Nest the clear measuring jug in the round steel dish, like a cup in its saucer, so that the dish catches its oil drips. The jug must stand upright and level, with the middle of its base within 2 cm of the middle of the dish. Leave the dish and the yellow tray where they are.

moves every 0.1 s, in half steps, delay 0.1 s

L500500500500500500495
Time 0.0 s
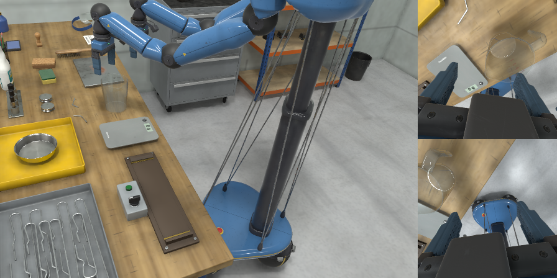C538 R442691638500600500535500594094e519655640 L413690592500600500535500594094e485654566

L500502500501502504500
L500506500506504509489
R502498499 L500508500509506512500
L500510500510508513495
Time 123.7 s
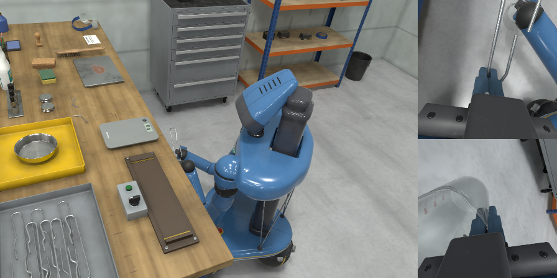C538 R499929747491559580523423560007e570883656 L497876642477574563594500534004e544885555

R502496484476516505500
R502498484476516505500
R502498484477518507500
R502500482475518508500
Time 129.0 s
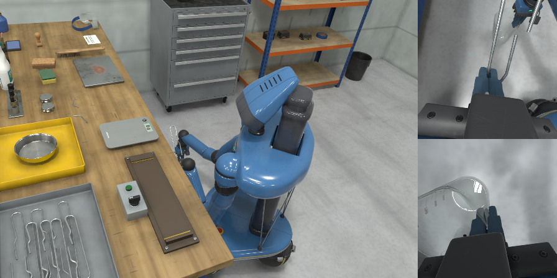C538 R500934727496600496579505561007e559871673 L497872642477574563594500534004e544881555

R500456500e498460501 L500456500e499460503
R500450500e500460500 L500450500e496458506
R499448498e500460500 L500448500e494458507
R499454498e498460501 L500456500e499460503
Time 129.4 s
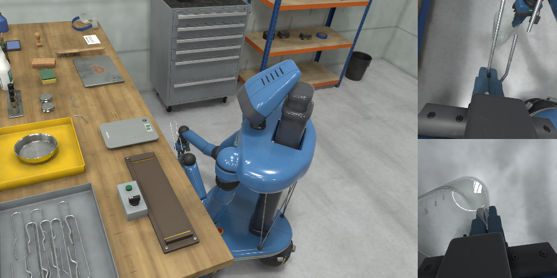C538 R500925727496600496579505561007e559862673 L497862642477574563594500534004e543872556

R500458500e498460501 L500460500e500460500
R500460500e498460501 L499460498e500460500
R500458500e498460501 L500458500e500460500
R500458500e498460501 L502458499e500460500
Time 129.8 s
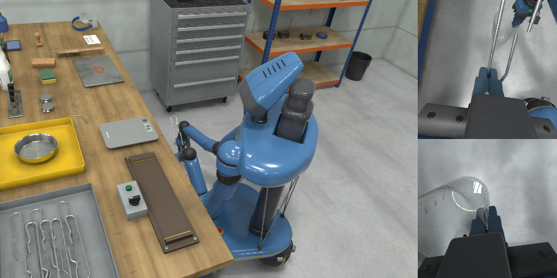C538 R500915727496600496579505561007e559853673 L497853642477574563594500534004e543863557

R500460500e498460501 L502462499e502460499
R500460500e498460501 L500460500e500460500
R500460500e498460501 L500460500e500460500
R500460500e498460501 L500462500e502460499
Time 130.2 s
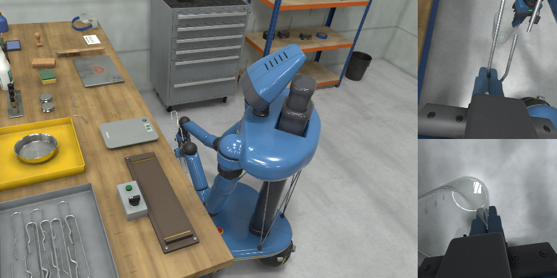C538 R500907727496600496579505561007e559844673 L497844642477574563594500534004e543855557

R500458500e500460500 L500460500e500460500
R500458500e500460500 L500458500e500460500
R502460499e500460500 L502458499e500460500
R502460499e498460501 L501460497e502460499
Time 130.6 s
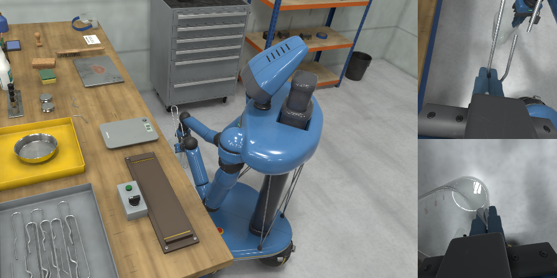C538 R500898727496600496579505561007e559835673 L497835643477574563594500534004e543846557

R500456500e498460501 L499458498e498460501
R500456500e498460501 L500456500e499460503
R500458500e498460501 L500458500e499460503
R500460500e498460501 L500460500e500460500
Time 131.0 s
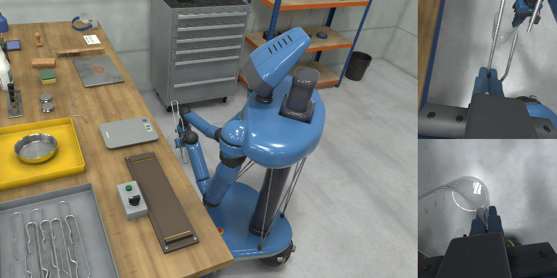C538 R500889727496600496579505561007e559827673 L497826642477574563594500534004e543837557

R500460500e498458501 L500462500e502460499
R499456498e498458501 L502458499e500460500
R499456498e498460501 L502458499e500460500
R500460500e498460501 L500460500e500460500
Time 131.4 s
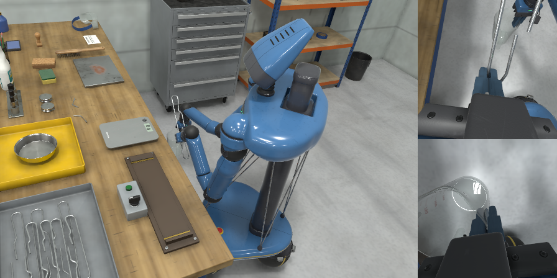C538 R500880727496600496579505561007e559818673 L497817642477574563594500534004e543828556

R500462500e498460501 L500462500e500460500
R500458500e498460501 L500458500e500460500
R500456500e500460500 L502456499e499460503
R502460499e498460501 L502458499e500460500
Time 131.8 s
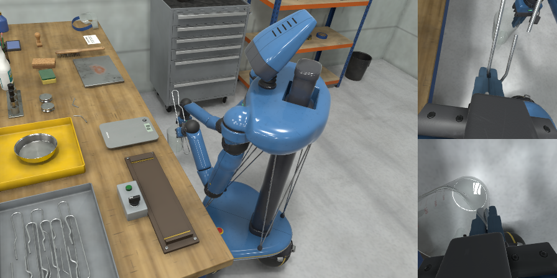C538 R500871727496600496579505561007e559809673 L497808642477574563594500534004e543819556

R502460499e498460501 L500460500e500460500
R500458500e498458501 L500460500e500460500
R500458500e498458501 L499460498e500460500
R500458500e498458501 L499458498e500460500
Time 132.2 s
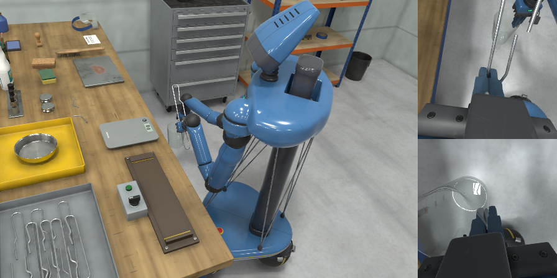C538 R500862727496600496579505561007e559800673 L497799643477574563594500534004e543810557

R500458500e498458501 L502458499e500460500
R500458500e498458501 L502458499e500460500
R499458498e498460501 L500460500e500460500
R499458498e500460500 L500460500e500460500
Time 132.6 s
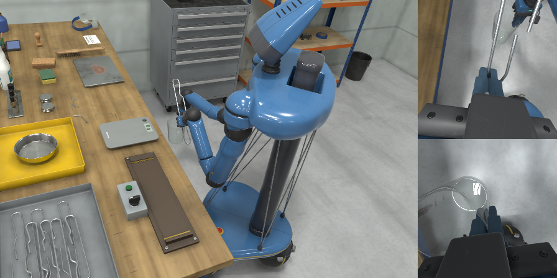C538 R500853727496600496579505561007e559791673 L497790642477574563594500534004e543801556

R502458499e500460500 L500458500e500460500
R502460499e498458501 L502458499e500460500
R500464500e498458501 L502464499e503460497
R500470500e496458501 L500472500e506462493
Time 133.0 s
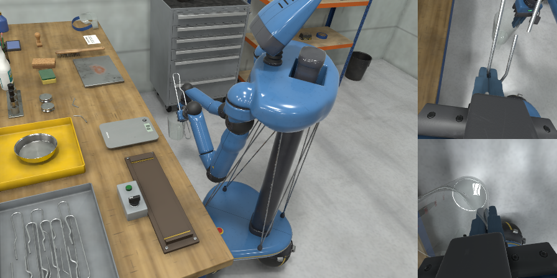C538 R500844727496600496579505561007e559782673 L497781642477574563594500534004e543792556

R500476500e498470501 L500476500e503472497
R500482500 L500482500
R500488500e498492501 L500490500e498492501
hold
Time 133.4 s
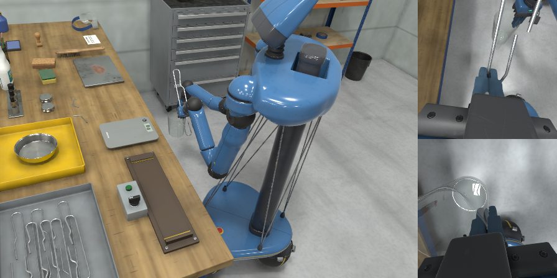C538 R500839727496600496579505561007e559776673 L497777642477574563594500534004e544786555

R500496500
L501498497
hold
hold
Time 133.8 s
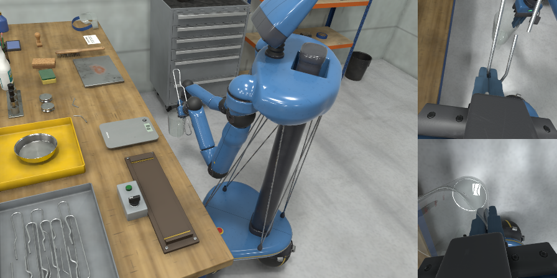C538 R500839727496600496579505561007e559775673 L497776642477574563594500534004e544785555

R500496500 L500496500
R500490500e498490501 L500490500e499492503
R500478500e498480501 L502480499e500480500
R500468500e498470501 L502470499e500470500
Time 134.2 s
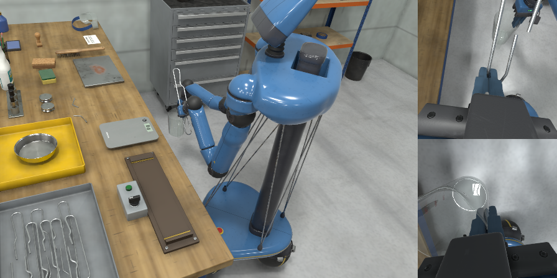C538 R500838727496600496579505561007e559774673 L497775642477574563594500534004e544785555

R501460497e498464501 L502460499e499464503
R501452497e500460500 L500452500e496460506
R500448500e498458501 L500448500e495458509
R500452500e498458501 L500452500e497458503
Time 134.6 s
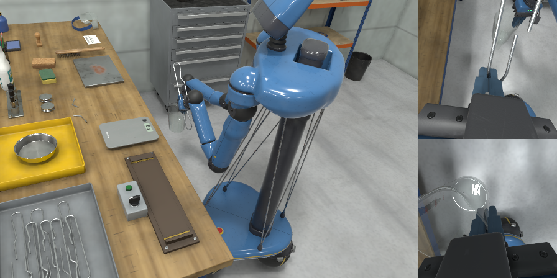C538 R500828727496600496579505561007e559767673 L497766642477574563594500534004e544777556

R500454500e498458501 L502456499e499458503
R500460500e498458501 L501460497e502460499
R500460500e498458501 L499460498e500460500
R502458499e498460501 L500458500e500460500
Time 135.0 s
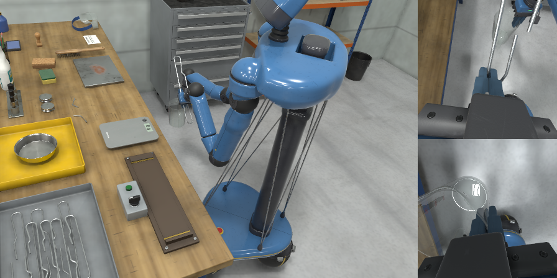C538 R500819727496600496579505561007e559758673 L497756642477574563594500534004e543768556

R500458500e498460501 L500460500e500460500
R500458500e498460501 L502458499e500460500
R499456498e498460501 L502458499e499460503
R501460497e500460500 L500460500e500460500
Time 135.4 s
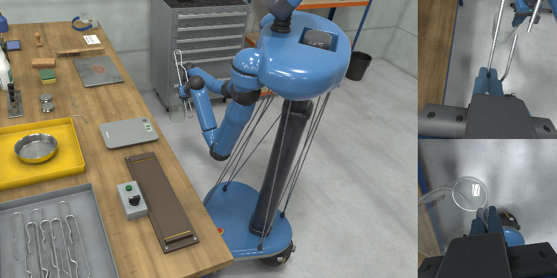C538 R500810727496600496579505561007e559749673 L497747642477574563594500534004e543759556

R502460499e498458501 L500460500e500460500
R500458500e498458501 L502458499e500460500
R500458500e498458501 L502458499e500460500
R500458500e498458501 L502460499e500460500
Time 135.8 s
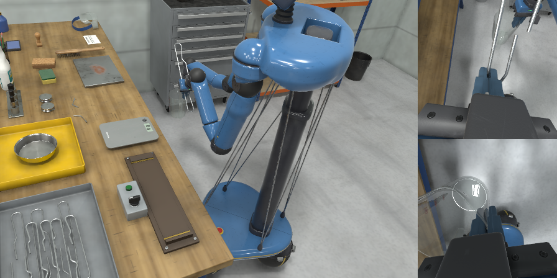C538 R500801727496600496579505561007e559740673 L497738642477574563594500534004e543750556

R500458500e498458501 L500460500e500460500
R500456500e498458501 L499458498e498460501
R502458499e500460500 L499458498e500460500
R502462499e498460501 L502462499e502460499
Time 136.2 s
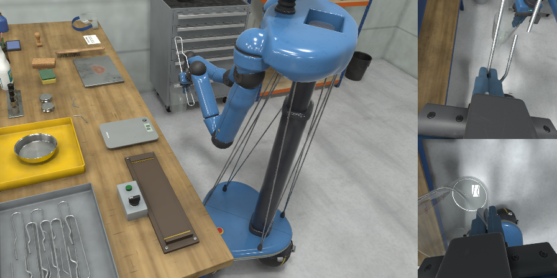C538 R500792727496600496579505561007e559731673 L497729642477574563594500534004e543741556

R499470498e498458501 L502470499e504462494
R499480498e498468501 L500478500e504472494
R500490500
hold
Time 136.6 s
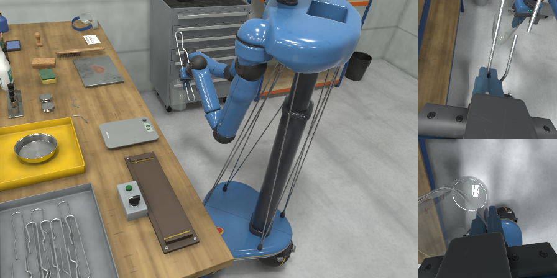C538 R500786727496600496579505561007e559722673 L497724642477574563594500534004e544733555

hold
hold
hold
R493480503500498500500 L480492497498492501500
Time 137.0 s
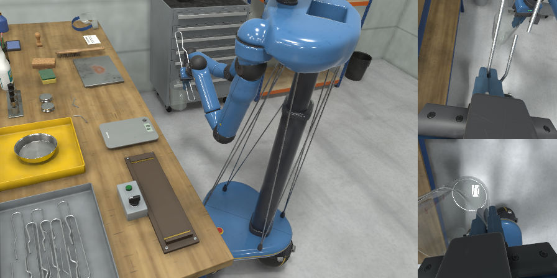C538 R500787727496600496579505561007e559722673 L497724643477574563594500534004e544733555

R484464508 L455486494496482500500
R477452513500496500500 L437484493495476498500
R472446516498494501500 L425482489494472496500
R465438516498492501500 L415480482494468496500
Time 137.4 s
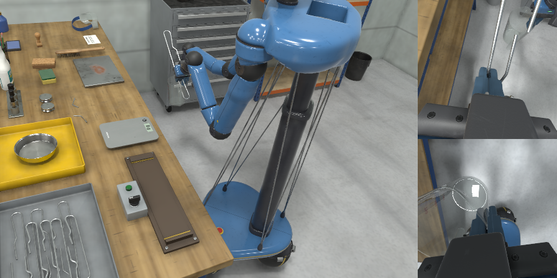C538 R496778729496600496577505563007e556720675 L486721641470577557588500547004e540731560

R464434517500492500500 L411482475494466496500
R463434515500492500500 L412482468494466496500
R461434511500492500500 L412482464494464496500
R460432507500492500500 L413484459496464495500
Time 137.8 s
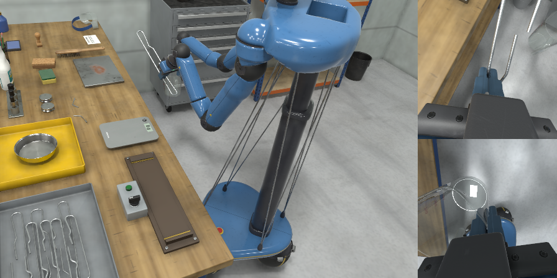C538 R488765733497600496573505568007e549714680 L466718636460581543573500568004e530727567

R459432505500492500500 L415486454496466495500
R459434505500492500500 L417488449496466495500
R458436502500492500500 L420490446497464493500
R456436498498492501500 L423490440497464493500
